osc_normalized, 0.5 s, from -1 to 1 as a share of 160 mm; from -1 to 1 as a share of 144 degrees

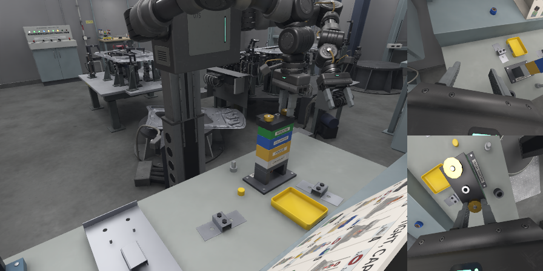R 534 -34 247, 0 0 -100, -96 26 0, 27. L 582 235 218, 62 -36 -70, -50 -86 0, 66. Base. Camera 953 -681 528, -71 54 -45, 61 79 -2

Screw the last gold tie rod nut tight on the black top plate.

[0.001, -0.002, -0.002, -0.001, 0.001, -0.176, 0.71, 0.000, 0.000, 0.000, 0.000, 0.000, 0.000, -0.20, 0.000, 0.000, 0.000]
